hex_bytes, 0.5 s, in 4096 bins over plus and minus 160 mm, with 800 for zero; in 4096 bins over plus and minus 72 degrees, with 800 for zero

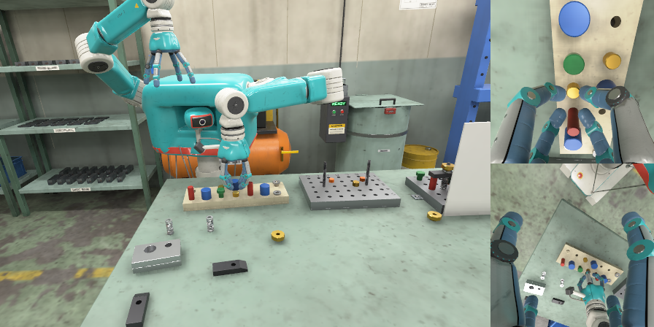R -224 73 875, 0 100 0, 98 0 -22, 126, tips 0 -73 123, 72 0 123, 0 72 123, -72 0 123. L -39 333 712, 0 100 0, -76 0 65, 25, tips 0 19 124, 19 0 123, 0 -19 123, -19 0 123. Base. Camera 395, -1 36 93, 100 4 0

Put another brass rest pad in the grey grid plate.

80080080080080080000080080080080080080080080080080080080080380387B800800800CD5800800800800800800800800800800800800800800800
